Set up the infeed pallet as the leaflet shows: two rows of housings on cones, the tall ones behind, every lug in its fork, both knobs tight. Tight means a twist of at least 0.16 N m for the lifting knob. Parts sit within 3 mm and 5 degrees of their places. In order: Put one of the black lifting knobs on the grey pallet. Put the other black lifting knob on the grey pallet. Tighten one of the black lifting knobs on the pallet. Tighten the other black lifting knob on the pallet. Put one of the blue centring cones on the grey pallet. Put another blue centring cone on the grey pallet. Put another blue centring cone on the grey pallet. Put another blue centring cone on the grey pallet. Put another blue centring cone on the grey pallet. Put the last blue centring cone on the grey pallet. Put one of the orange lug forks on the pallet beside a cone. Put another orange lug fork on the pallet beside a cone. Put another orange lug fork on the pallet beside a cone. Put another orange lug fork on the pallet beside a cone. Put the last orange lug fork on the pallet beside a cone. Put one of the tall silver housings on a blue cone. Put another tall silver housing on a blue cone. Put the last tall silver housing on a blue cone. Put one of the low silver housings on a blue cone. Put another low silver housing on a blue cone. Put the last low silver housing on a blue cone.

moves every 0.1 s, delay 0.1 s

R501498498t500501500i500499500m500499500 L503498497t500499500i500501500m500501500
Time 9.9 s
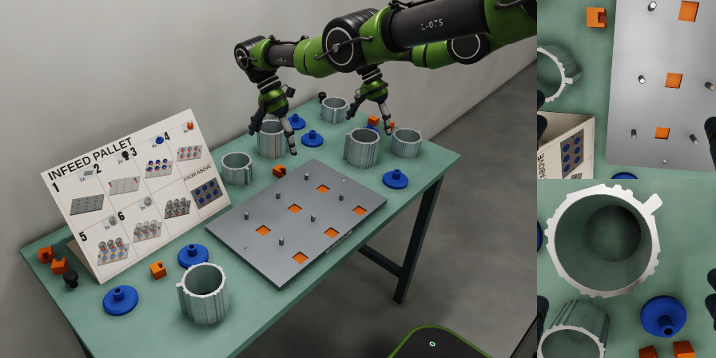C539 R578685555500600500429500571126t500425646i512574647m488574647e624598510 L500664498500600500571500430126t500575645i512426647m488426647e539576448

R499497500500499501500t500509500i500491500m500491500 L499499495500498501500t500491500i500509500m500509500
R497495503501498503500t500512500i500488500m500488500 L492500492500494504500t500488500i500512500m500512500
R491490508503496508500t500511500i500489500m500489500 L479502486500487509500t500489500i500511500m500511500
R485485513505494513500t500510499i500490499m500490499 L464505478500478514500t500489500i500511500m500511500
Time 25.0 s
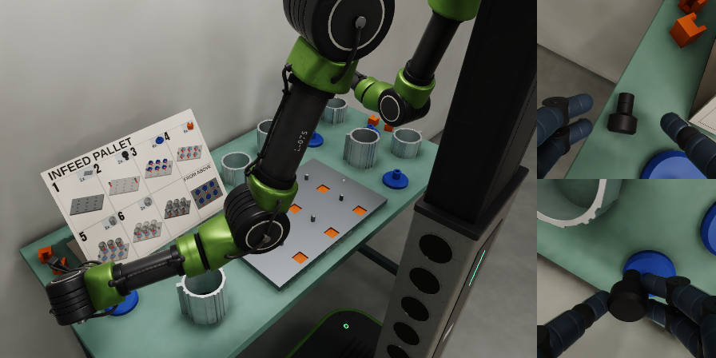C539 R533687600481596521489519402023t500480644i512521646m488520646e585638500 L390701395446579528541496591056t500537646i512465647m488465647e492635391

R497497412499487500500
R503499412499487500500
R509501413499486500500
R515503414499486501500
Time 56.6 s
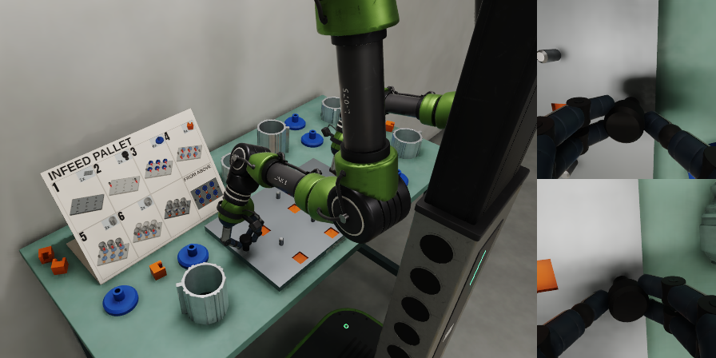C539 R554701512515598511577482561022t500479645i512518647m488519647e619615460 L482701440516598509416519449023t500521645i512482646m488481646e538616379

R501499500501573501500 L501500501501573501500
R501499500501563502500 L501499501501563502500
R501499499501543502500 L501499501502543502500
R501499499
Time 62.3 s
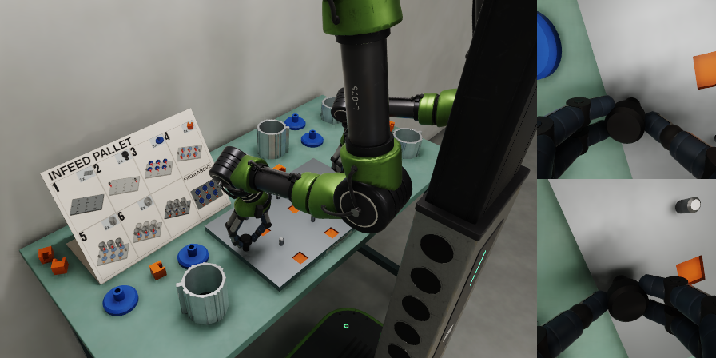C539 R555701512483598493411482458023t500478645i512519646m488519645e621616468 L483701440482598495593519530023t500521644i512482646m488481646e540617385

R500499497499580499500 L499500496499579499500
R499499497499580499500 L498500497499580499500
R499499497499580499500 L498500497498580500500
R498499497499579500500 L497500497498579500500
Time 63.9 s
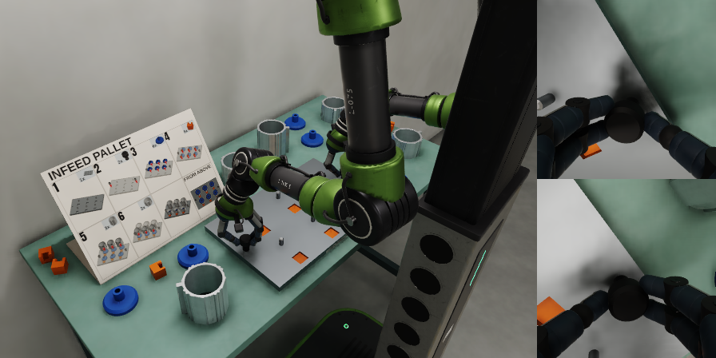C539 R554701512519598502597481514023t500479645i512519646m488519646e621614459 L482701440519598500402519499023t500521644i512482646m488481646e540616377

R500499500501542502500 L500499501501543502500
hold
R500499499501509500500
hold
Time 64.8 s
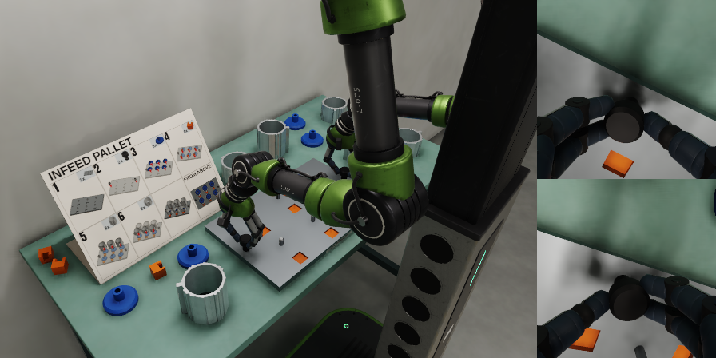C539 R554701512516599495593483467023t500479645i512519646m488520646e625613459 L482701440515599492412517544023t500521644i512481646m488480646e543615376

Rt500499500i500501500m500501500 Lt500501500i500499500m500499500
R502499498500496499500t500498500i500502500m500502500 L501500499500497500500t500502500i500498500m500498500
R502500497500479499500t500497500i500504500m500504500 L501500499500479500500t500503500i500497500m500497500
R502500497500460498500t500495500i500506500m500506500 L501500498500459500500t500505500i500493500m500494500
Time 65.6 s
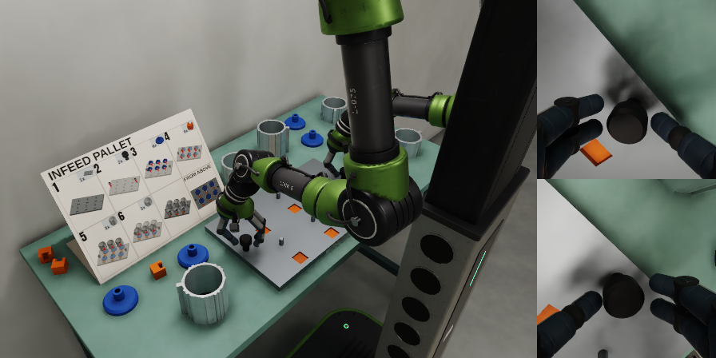C539 R555701511519598504597481518040t500470645i512528646m488528646e623613458 L482701440519598501402519496041t500530645i512472647m488472646e541615377

R499500499498421501500i500501500 L500500499499421501500i500499500
R500499499498421500500 L500500499499421500500
R501499499498421500500 L501500499499421500500
R502499499498421499500 L501499499499421499500
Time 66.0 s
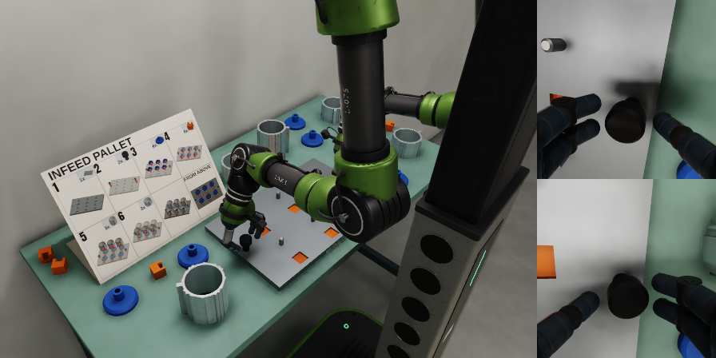C539 R555701511510598516550481585043t500469645i512529646m488529646e618615461 L482701440511598515438518423043t500531646i512471647m488471647e537617380

R502500499498421499500 L502499499499421499500
R502500499499422499500 L501499499499421499500
R502499500499422499500 L502500499499422499500
R502499500499422499500 L502500499499422499500
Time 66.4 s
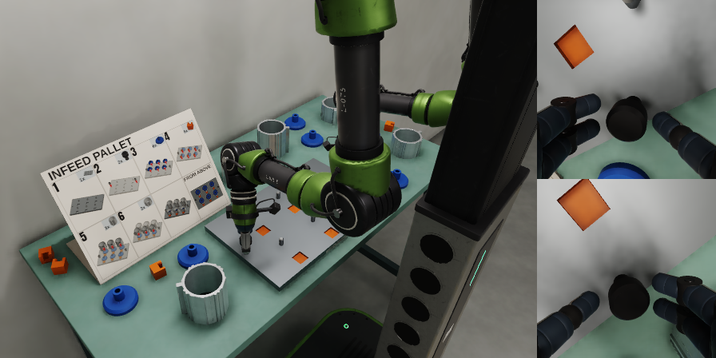C539 R555701511494598517468482593043t500469645i512529646m488529646e616617465 L482701440496598518519519404043t500531646i512471647m488471647e535618384

R502499500499421499500 L502499500499422499500
R502500500499421499500 L501499500500421499500
R501500500499421499500 L501499500500421499500
R501500500500421498500 L502500500500421499500
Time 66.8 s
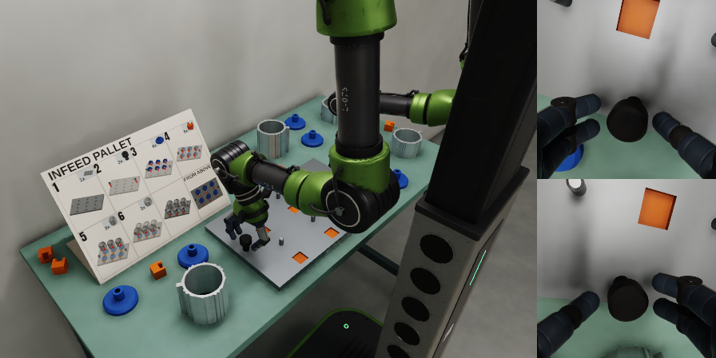C539 R555701511483598507409482537043t500469645i512529646m488529646e617617468 L482701440484598509585518451043t500531646i512471647m488471647e536618387

R501499501500421499500 L502500501500421499500
R501499501500421499500 L501499501501421499500
R501499501500421499500 L501499501501421499500
R500499501501421499500 L500499500501421499500
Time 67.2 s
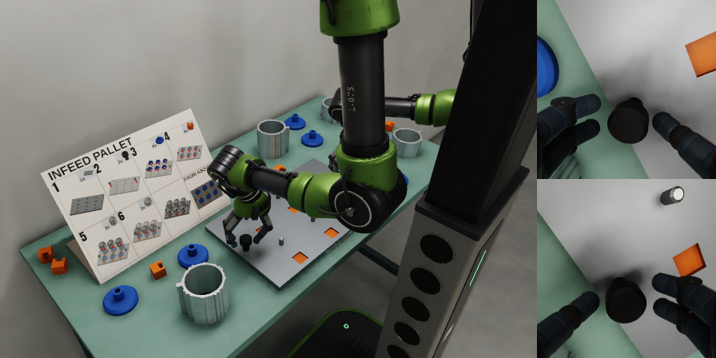C539 R555701511484598491413482455043t500469645i512529646m488529646e620616469 L482701440483598494593518532043t500531646i512471647m488471647e539618386

R500500500501421500500 L500499500501421499500
R500500500500421500500 L500500500501421500500
R500499501501436500500 L500499501501436500500
R500499501501460500500 L501499501502460500500
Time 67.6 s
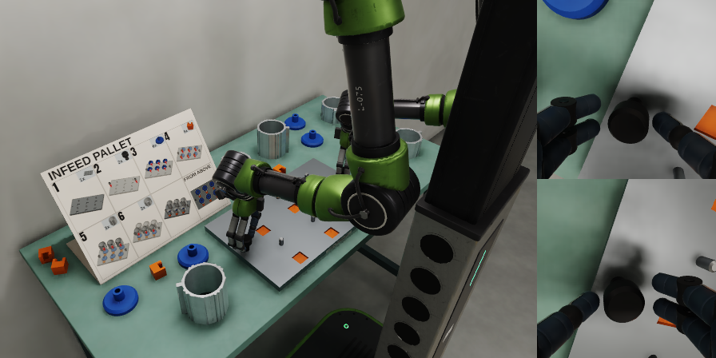C539 R555701511497598482478482404043t500469645i512529646m488529646e625615467 L482701440494598483535518592043t500531646i512471647m488471647e544616383

hold
L500500500501493501500
L500500500
hold
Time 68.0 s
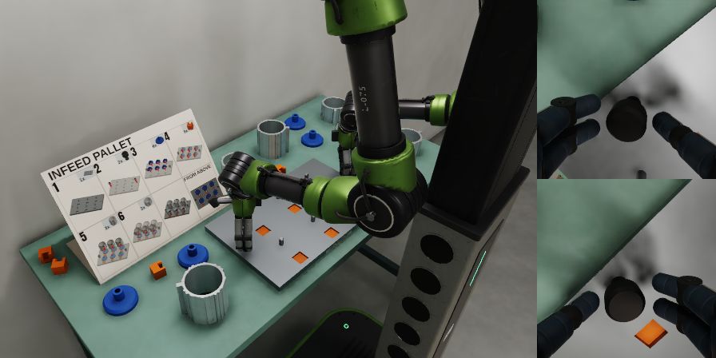C539 R555701512503598483512482402043t500469645i512529646m488529646e627614465 L482701440500599483502517599043t500531646i512471647m488471647e545615381

hold
R500500500500500501500 Lt500498500i500501500m500501500
Rt500509500i500491500m500491500 L501500500499502500500t500490500i500509500m500509500
R500500501500500502500t500511500i500489500m500489500 Lt500487500i500512500m500512500
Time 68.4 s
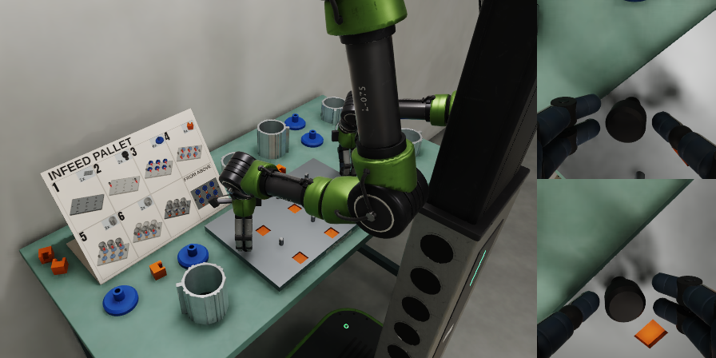C539 R555701512503598483512482402043t500469645i512529646m488529646e627614465 L482701440500599483501517599041t500529646i512471647m488471647e545615381

Rt500511500i500488500m500489500 Lt500488500i500512500m500512500
R500500500500504501500t500500499i500501500m500501500 L500500499500503500500t500498498i500500499m500500499
R501500499500523500500t500505498i500499499m500499499 L501501498500521500500t500493496i500502498m500503498
R501500498500545500500t500512495i500494497m500494497 L502501498500543500500t500486493i500508496m500508496
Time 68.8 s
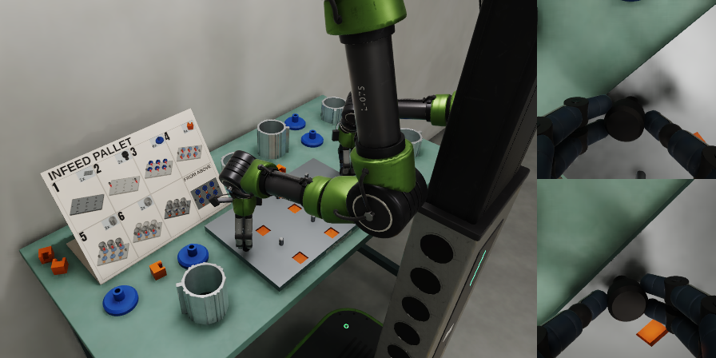C539 R555701512501598483510483402028t500476645i512521647m488521646e627614465 L482701441499598482504518598027t500523646i512479647m488479647e545615381

R502500499500562500500t500517494i500489496m500489496 L502500498500561500500t500482493i500511496m500511496
R502500498500570500500m500491497 L502500498500571499500i500509497m500509497
R502499498500574499500t500518494i500489497m500490497 L502499497500574499500t500482493i500511497m500511497
R502499497500575499500t500517494 L501499497500576499500
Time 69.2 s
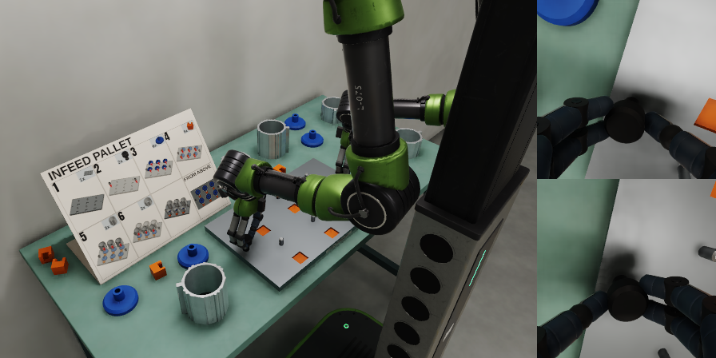C539 R555701512490598485450482415023t500478644i512519645m488519645e625615467 L482701441488598486561518577024t500521644i512481645m488481645e543616383

R502499497499576499500 L501499497500576499500
R501499496499575499500i500489496 L500499497499576499500
R501499496499575499500 L500499497499575499500
R500499496499575499500 L499499497499575499500
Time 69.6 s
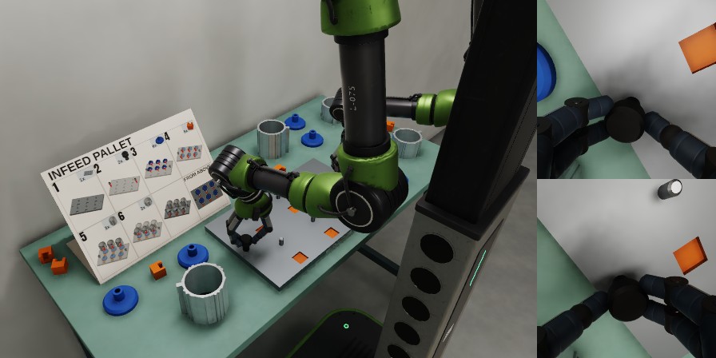C539 R555701512481598497404481479023t500479644i512519646m488519645e620616468 L483701440481598499598519508023t500521644i512481646m488481646e539618386

R500499496499575500500 L499499497499575499500
R499499496498576500500 L498499497499576499500
R499499497498576500500 L498499497499576499500
R498499497498575500500 L498499498499576499500
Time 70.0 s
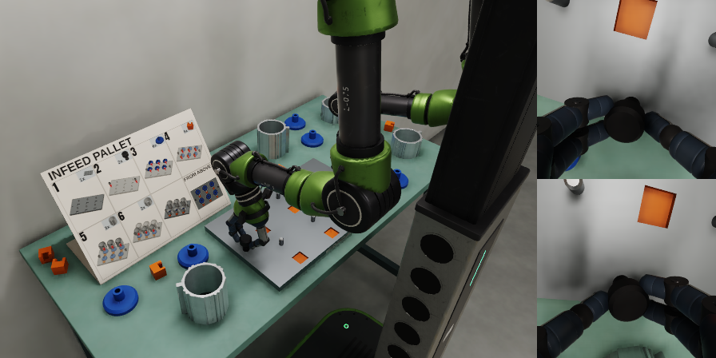C539 R555701512485598511419481556023t500479644i512519646m488519645e617617468 L483701440487598512573518434023t500521644i512481646m488481646e536618386

R498499498499575500500 L498499498499576500500
R498499498499575500500 L498499499499575500500
R498499498499575501500 L498499499499575501500
R498499499499574501500 L498499500499574501500
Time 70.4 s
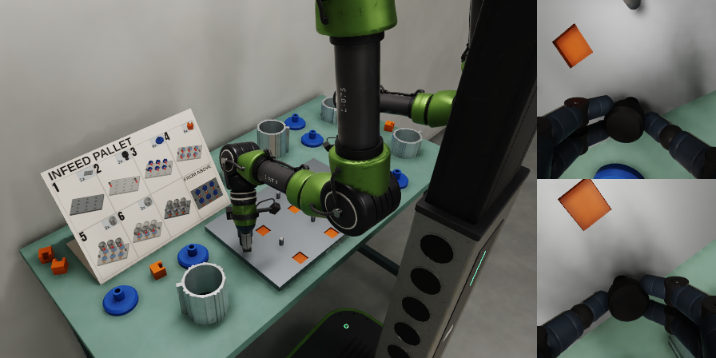C539 R555701511497598518486482597023t500479644i512519646m488519645e616617465 L482701440500598518501518402023t500521644i512481646m488481646e535618385

R498499499499566501500 L498499500499567501500
R499499500499557501500 L498499500499558501500
R499499500499550501500 L499499500500551501500
R499499500500547501500 L499499500500547501500t500483494i500512495
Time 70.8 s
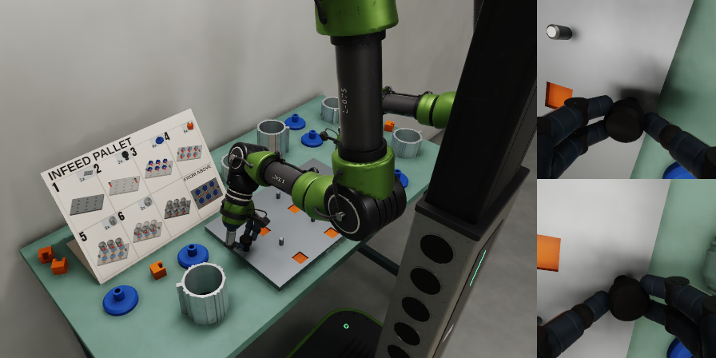C539 R555701511509598515553482583023t500479644i512519646m488519645e617616461 L482701440512598513436518425023t500521644i512481646m488481646e536617381

R499499500500546501500 L500499500500546501500
R500499500500546501500 L500499501500545500500
R500499500500546501500 L500499501500546500500
R500499500500546501500t500514495i500488496m500488496 L501500500500546500500
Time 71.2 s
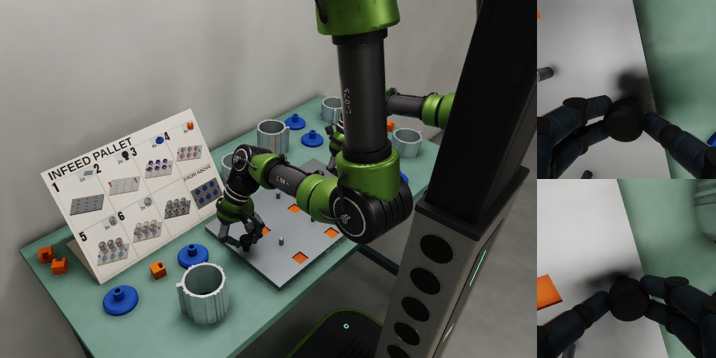C539 R554701511515599508586483547022t500480644i512519645m488520646e620615459 L482701440517598506408518464023t500520644i512480646m488481646e538616378

R501499500500545500500 L501500499500546500500t500485495i500515495
R502500499500546500500m500485495 L502500498501546500500
R502500497500546500500i500491497 L502500498501546500500
R502500496500544500500 L502500496501544500500i500517493m500507497
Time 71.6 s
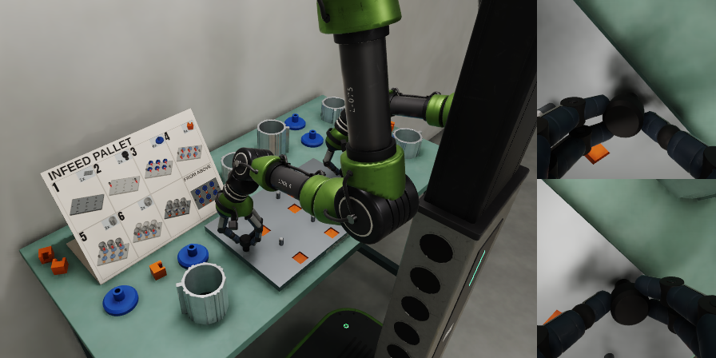C539 R554701513517599500599483501021t500480644i512515645m488522646e622614458 L482701441518598497402518512021t500519644i512478646m488484645e540615377

R501499495500532500500i500496498m500482493 L501500495500532500500i500519493m500504498
R501499493500519500500t500515495i500496499m500479493 L500500494500519500500
Lt500485495i500522492
Rt500515495i500495498m500483495
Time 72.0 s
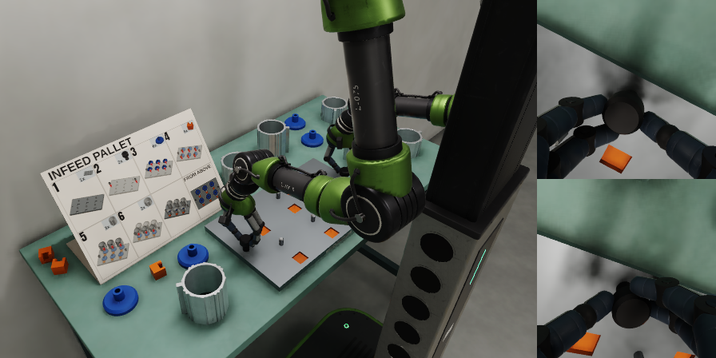C539 R555701514515599495594484470018t500482643i512511644m488523647e624613459 L482701442515598492411517543019t500518644i512476646m488488644e542615377

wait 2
Rt500511496i500495498m500486496 L499499492t500489497i500518494m500501500
R501498491t500504499i500498500m500495499 Lt500496499i500506499
Rt500499500i500501500m500501500 L499498492t500501500i500499500m500499500
Rt500498500i500502500m500502500 Lt500502500i500498500m500498500
R501496491t500497500i500504500m500503500 L500496492t500503500i500497500m500496500
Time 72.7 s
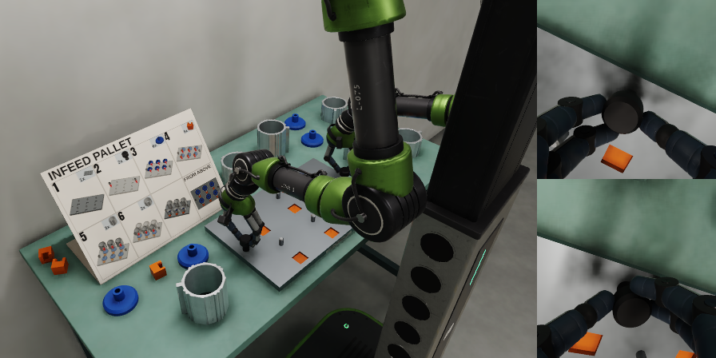C539 R554701514515599495593484468019t500482644i512512645m488525647e625613459 L482701442515599492412517544021t500519645i512475647m488487645e543615376

R501491491t500496500i500505500m500503500 L500492492t500504500i500497500m500495500
R501480492500501499500t500489501i500519501m500509499 L500481492500499500500t500511500i500491499m500482500
R500466494500503500500t500489501i500523501m500506499 L498469492500497500500t500511501i500494500m500479501
R498449507502506500500t500491501i500521500m500503499 L490452491500491501500i500498500m500483501
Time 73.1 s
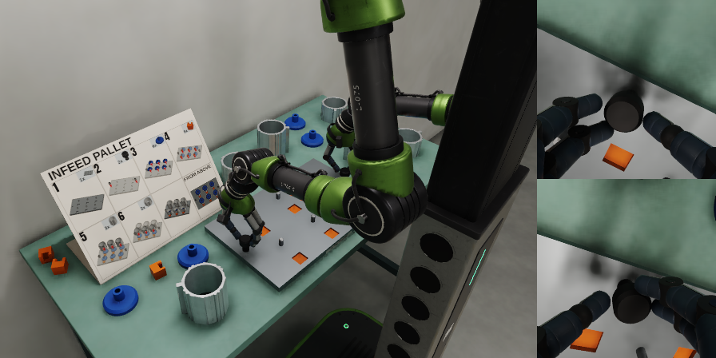C539 R554699513515599494593484468031t500476644i512519646m488529647e625612458 L482699441515599491412517544032t500524645i512470647m488480645e543614376

R496438522502510501500i500507501 L480440489499484503500m500494501
R495436541502513502500i500499500m500499500 L466436483498479504500t500502500i500501500m500501501
R495440556503514503500 L453440477498476505500m500503500
R499449568503515503500t500499500i500497500 L442449470498475505500
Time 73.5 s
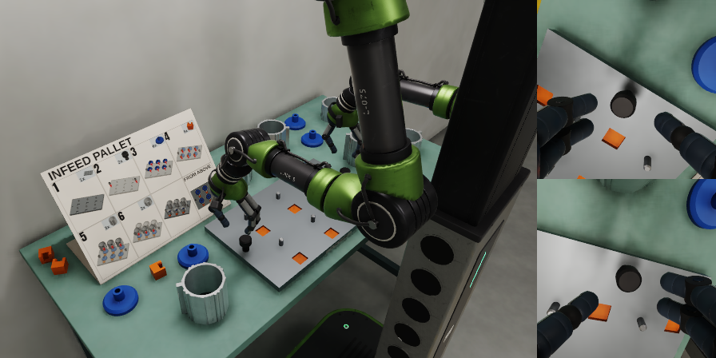C539 R553681517513599495590486459049t500468645i512535646m488533646e625612456 L476682437513599494406515532048t500532646i512468647m488466646e546613376

R505457574503515502500 L435457466499475505500m500501500
R515464577503515502500 L431465462499475505500
R524470577503515502500 L429471460499475505500
R534476576503515503500 L427475459499475505500
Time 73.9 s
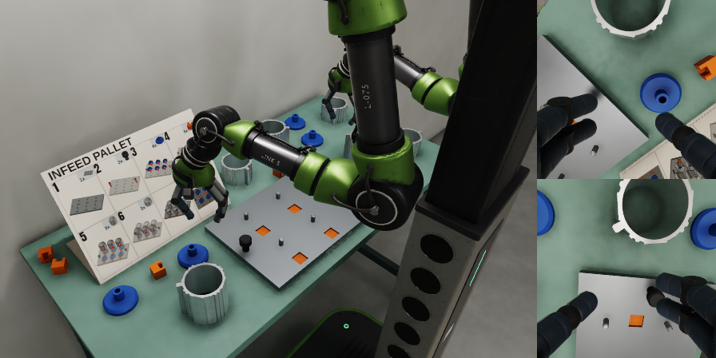C539 R554667539509600496583490444048t500467645i512532646m488532646e610617460 L457668428510599496401510506048t500533645i512468647m488468647e545617388

R543480574503515503500 L426479459499475505500
R553484570503515503500 L425482459500475505500
R559487564503515503500 L425485459500475505500
R561490554502514502500 L430488461500476504500
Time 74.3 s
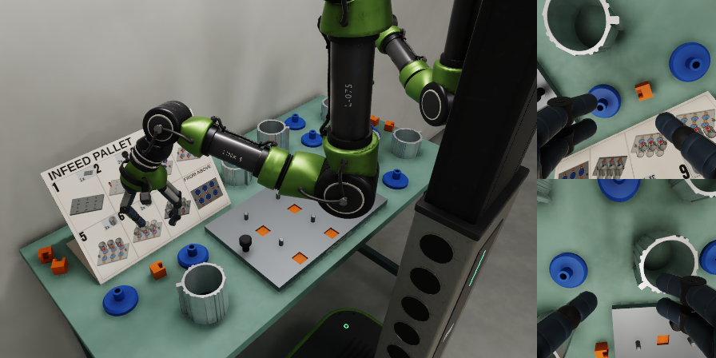C539 R565660563504600497573495431048t500467645i512532646m488532646e599620471 L434661416506600498402505479048t500533645i512468647m488468647e530620398

R558492544502512502500 L437491464500479504500
R547495531502510501500 L451494472500484503500
R535497520501507501500 L466497480500489503500
R521499511 L481498488500493502500
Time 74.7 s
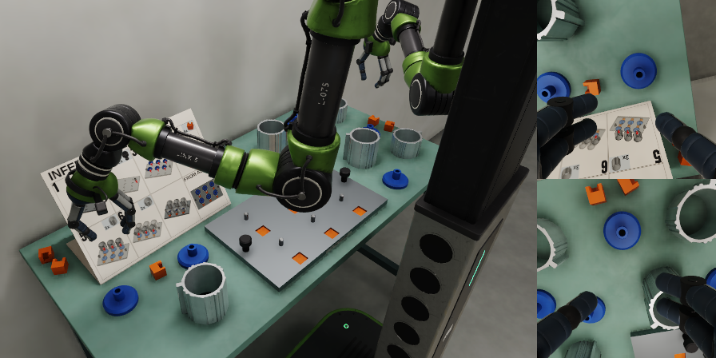C539 R583657579501600499562498422048t500467645i512532646m488532646e596620481 L413658405502600500410502457048t500533645i512468647m488468647e512620402

hold
hold
hold
hold
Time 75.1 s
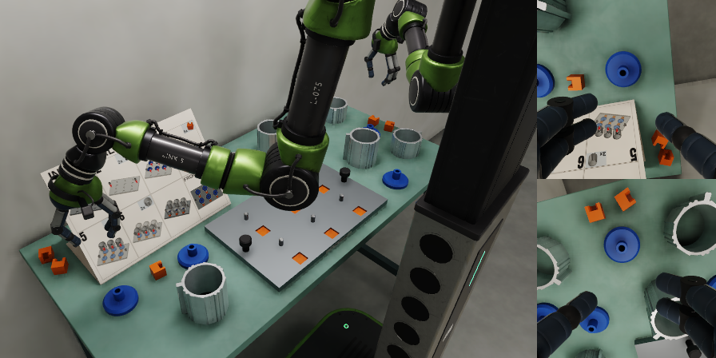C539 R588657582500600499560499420048t500467645i512532646m488532646e596620484 L408657402501600500413501452048t500533645i512468647m488468647e507619402

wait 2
R501503499 L501503499
R501508499e500508499 L501509499e500508500
R501516499e500517500 L501516499e500517500
R501524499e500525500 L501524499e499525500
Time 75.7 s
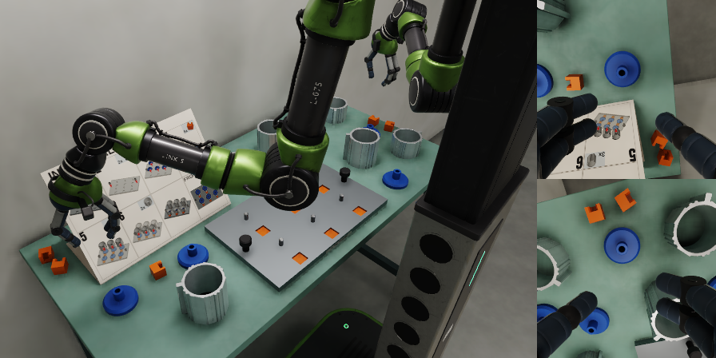C539 R588658582501600499559499420048t500467645i512532646m488532646e596621484 L408658402501600500413500451048t500533645i512468647m488468647e507620402

R501530500e500528499 L501530499e500528500
R500533500e500528499 L500533500e500528500
R501532500e500528499 L501532500e501528500
R501530499e500528499 L501530499e500528500
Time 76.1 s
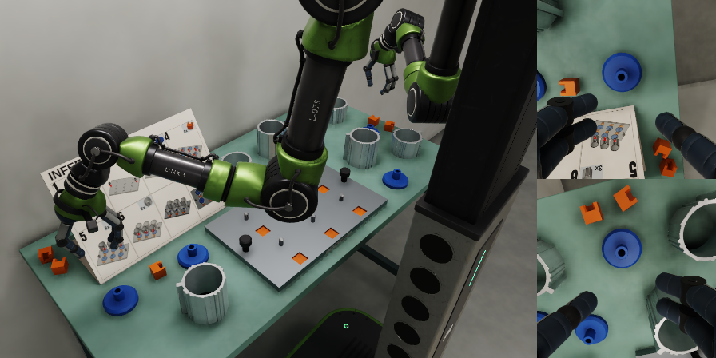C539 R588667582501600499559499420048t500467645i512532646m488532646e596629484 L408667402501600500413501451048t500533645i512468647m488468647e508628402

R501527499e500528499 L501527499e500528500
R501527499e500528499 L501527499e500528500
R501527499e500528500 L501527499e500528500
R501528499e500528500 L501527500e500528500
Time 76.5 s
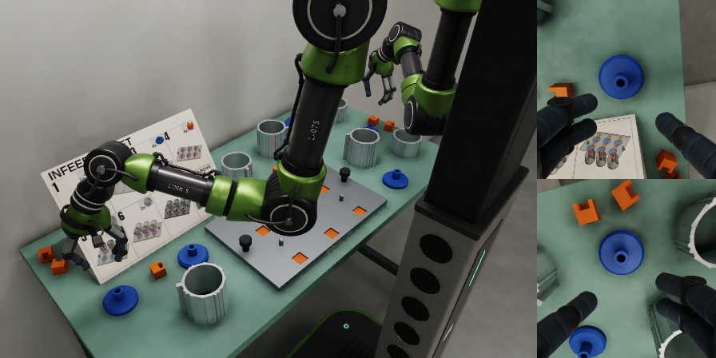C539 R588676582501600499559499420048t500467645i512532646m488532646e596638483 L408676402501600500413501451048t500533645i512468647m488468647e508637402

R500528500e500528500 L501527500e499528500
R500527500e500528500 L500527500e499528500
R500527500e500528500 L500527499e499528500
R501526499e500528500 L500526499e499528500
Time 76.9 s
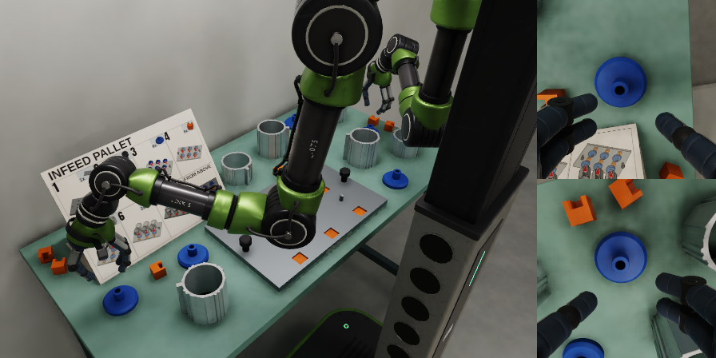C539 R588685582501600499559499420048t500467645i512532646m488532646e596646483 L408685402501600500413501451048t500533645i512468647m488468647e508645402

R501527499e500528500 L501527499e500528500
R501526499e500528500 L501526499e500528500
R501523499e500528501 L501522499e499528500
R501516500e500523501 L501516499e498523500
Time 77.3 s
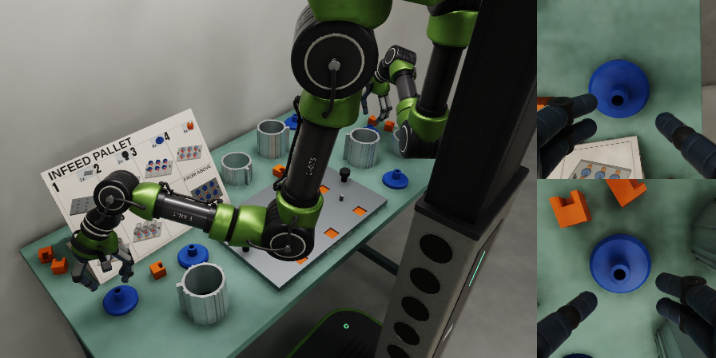C539 R588694582501600499559499420048t500467645i512532646m488532646e596655483 L408694402501600500413500451048t500533645i512468647m488468647e508654402

hold
R501503500
hold
hold
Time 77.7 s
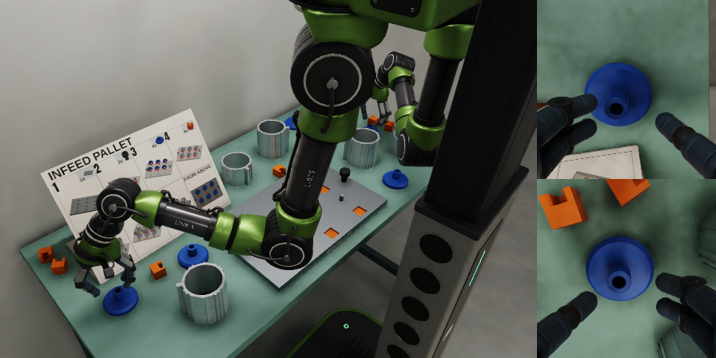C539 R588698582501600499560499420048t500467645i512532646m488532646e596661484 L408698402501600500413500451048t500533645i512468647m488468647e507660402

R500503503501499501500
R499507507
R499512507
R500516504
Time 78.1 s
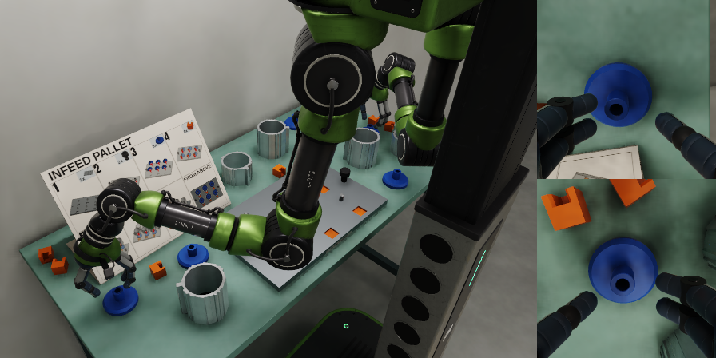C539 R588699583500600500560500420048t500467645i512532646m488532646e596661484 L408698402501600500413500451048t500533645i512468647m488468647e507660402

R500518501501500500500
R500517499
R500514499
R501510499
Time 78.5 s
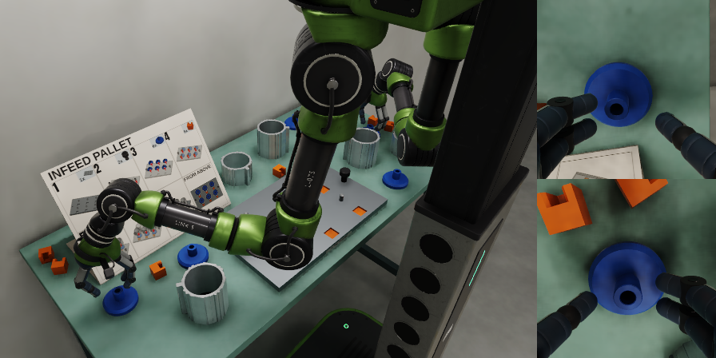C539 R587704584500600500560500420048t500467645i512532646m488532646e596661484 L408698402501600500413500451048t500533645i512468647m488468647e507660402

R501506500
R501503500
hold
hold
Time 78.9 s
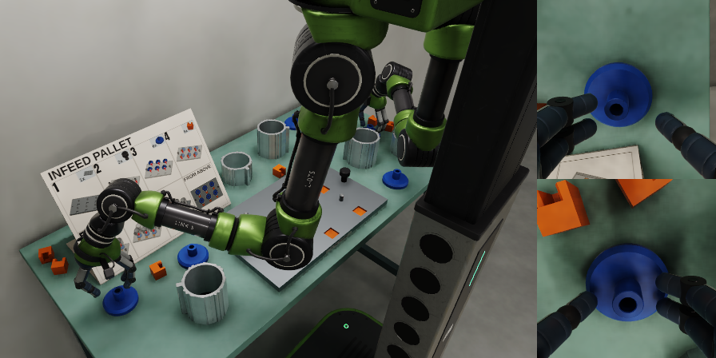C539 R587706584500600501560500420048t500467645i512532646m488532646e596661484 L408698402501600500413500451048t500533645i512468647m488468647e507660402

hold
Rt500508500i500492500m500492500
R501501499t500512500i500488500m500488500
Rt500512500i500488500m500488500
Rt500512500i500488500m500488500
Rt500511500i500489500m500489500
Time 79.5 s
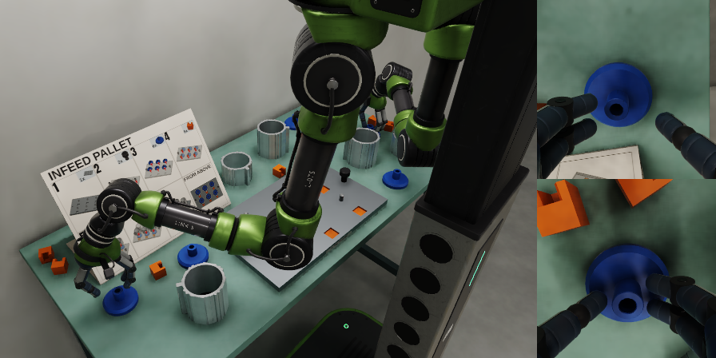C539 R587707584500600501560500420028t500477645i512522647m488522647e596661484 L408698402501600500413500451048t500533645i512468647m488468647e507660402

R500499500t500504499i500497499m500497499
R500495500t500507496i500495497m500495497
R499489499500499500500t500512493i500491495m500491495
R496475498500496500500t500513494i500490496m500490496
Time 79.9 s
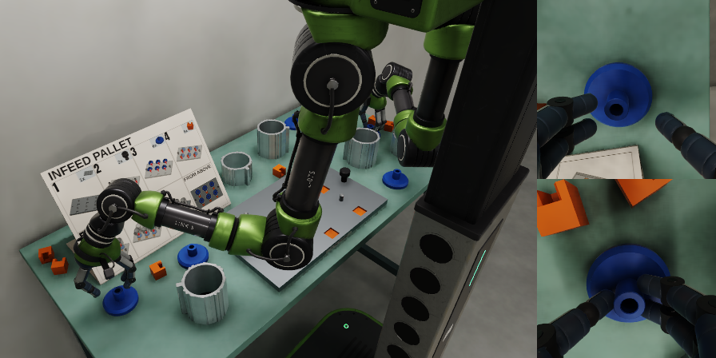C539 R587707584500600501560500420016t500483645i512517646m488516646e596661484 L408698402501600500413500451048t500533645i512468647m488468647e507660402

R488463495500491500500t500513495i500488496m500489496
R469458487500485500500t500510497i500490497m500491498
R450461477500481500500t500508498i500491498m500493498
R435473467500478500500t500510497i500490497m500492498
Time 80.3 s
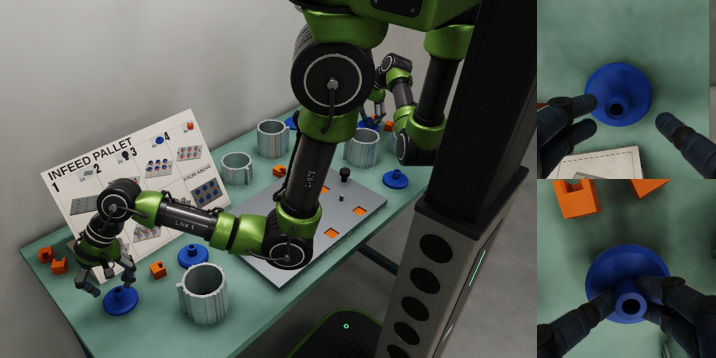C539 R584697582500600501566500425014t500485644i512517646m488515646e596661485 L408698402501600500413500451048t500533645i512468647m488468647e507660402

R428484459499477500500t500512495i500489496m500490496
R427492451499476501500t500513495i500488496
R430496445499476501500i500487495m500489496
R434499439499476501500t500513495
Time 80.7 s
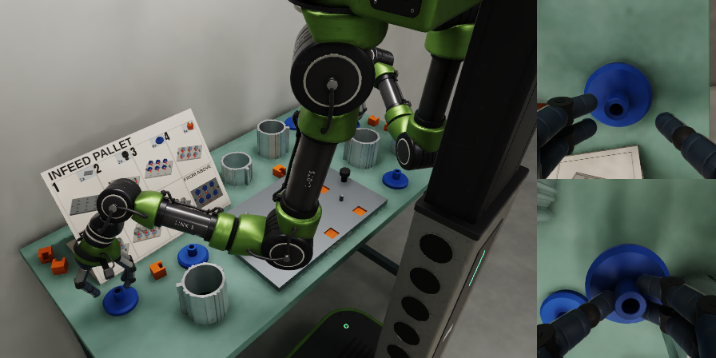C539 R562690571501600501582500443014t500485644i512517646m488515646e596661481 L408698402501600500413500451048t500533645i512468647m488468647e507660402

R439500434500475501500
R444500429500475501500
R450500425499474501500
R457500421499474501500
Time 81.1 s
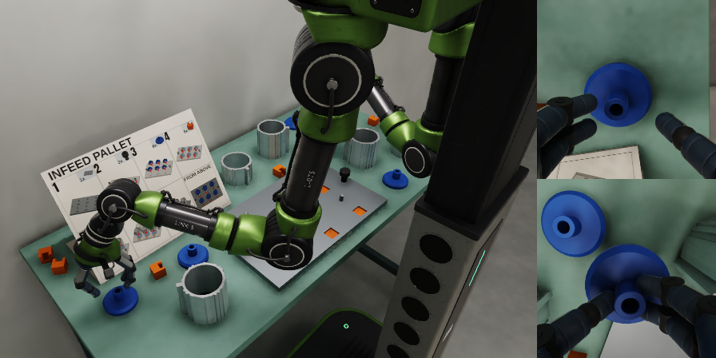C539 R542690552501600501594500467014t500485644i512517646m488515646e600661475 L408698402501600500413500451048t500533645i512468647m488468647e507660402

R463500419499474501500
R472502422499475501500
R480505429499477501500 L501499500
R488509447499482501500
